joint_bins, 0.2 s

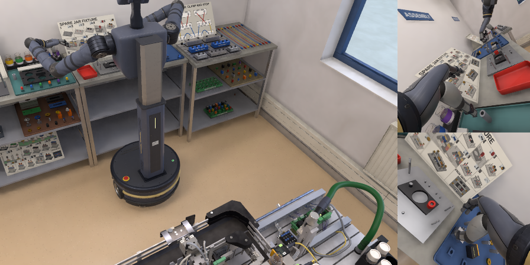R joints 103 40 -120 125 -136 64 -93, 485 -121 125, 2 -7 -100, 98 22 1, 51, tips 15 14 124, 24 80 125, 7 81 125, -10 40 66, -21 39 59. L joints 38 39 -6 63 102 -91 -76, 581 328 143, 15 -48 -86, -25 83 -50, 96, tips 15 12 123, 21 -106 124, 4 -106 125, -13 -107 122, -28 -104 102. Torso joints 733. Base. Camera -1597 701 1247, 61 -45 -65, -53 -84 8

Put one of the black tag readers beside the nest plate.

138 156 113 134 125 103 93 138 128 128 128 128 128 128 128 128 128 128 128 128 128 128 128 128 128 128 129 128 128 129 255 128 128 128 128 128 128 128 128 128 128 128 128 128 128 128 128 128 128 128
